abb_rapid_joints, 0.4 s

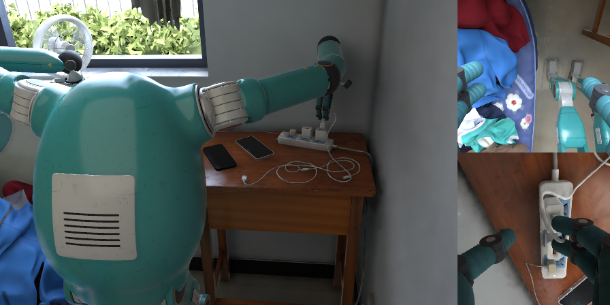R joints 83 71 -57 53 87 -89 -163, 586 -505 863, 0 0 -100, -96 29 0, 34, tips 0 -26 145, 12 25 146, -12 25 146. L joints 96 93 -76 134 -85 78 -26, 369 275 892, 0 0 -100, 1 -100 0, 95, tips 0 57 146, 12 -56 146, -12 -56 146. Torso joints 421. Base. Camera -945 -409 1585, 86 14 -50, 13 -99 -5
T_ROB_R: MoveAbsJ [83.3,71.3,-56.5,52.7,87.2,-89.0,-163.2], vmax, fine, tool0;
T_ROB_R: g_MoveTo 34.3;
T_ROB_R: Set_thumb [0.0,-26.2,145.3];
T_ROB_R: Set_index [11.5,25.0,146.4];
T_ROB_R: Set_middle [-11.5,25.4,146.2];
T_ROB_L: MoveAbsJ [96.2,92.9,-76.2,133.8,-85.5,77.9,-26.4], vmax, fine, tool0;
T_ROB_L: g_MoveTo 95.4;
T_ROB_L: Set_thumb [0.0,56.7,145.5];
T_ROB_L: Set_index [11.5,-55.8,146.3];
T_ROB_L: Set_middle [-11.5,-55.8,146.3];
Set_torso [421.3];
Set_base [0.0,0.0,0.0];

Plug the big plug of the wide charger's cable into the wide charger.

T_ROB_R: MoveAbsJ [83.4,72.1,-57.6,53.9,88.2,-88.5,-162.6], vmax, fine, tool0;
T_ROB_R: g_MoveTo 33.1;
T_ROB_R: Set_thumb [0.0,-24.3,145.3];
T_ROB_R: Set_index [11.5,23.2,146.4];
T_ROB_R: Set_middle [-11.5,24.0,146.3];
T_ROB_L: g_MoveTo 95.8;
T_ROB_L: Set_thumb [0.0,56.4,146.3];
T_ROB_L: Set_index [11.5,-56.2,146.2];
T_ROB_L: Set_middle [-11.5,-56.2,146.2];
Set_base [0.1,0.0,0.0];
